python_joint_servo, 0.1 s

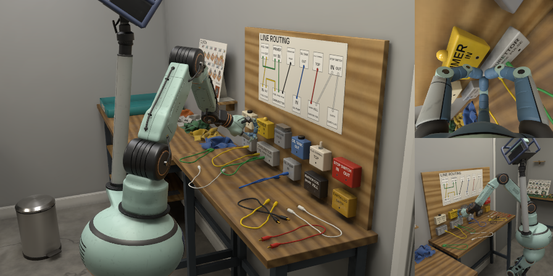R joints -47 32 103 73 -42 133, 540 379 152, 86 5 -51, -51 -2 -86, 6, tips 0 -11 133, 9 5 133, -10 6 133. Torso joints 280. Base. Camera -287 -1295 714, 32 90 -29, 94 -35 -2
arm.servo_j([-0.821, 0.557, 1.803, 1.271, -0.732, 2.320])
arm.gripper.move(0.006)
arm.move_thumb(0.000, -0.011, 0.133)
arm.move_index(0.009, 0.005, 0.133)
arm.move_middle(-0.010, 0.006, 0.133)
torso.move(0.280)
base.move(0.000, 0.000, 0.000)

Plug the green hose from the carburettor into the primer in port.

arm.gripper.move(0.005)
arm.move_thumb(0.000, -0.010, 0.133)
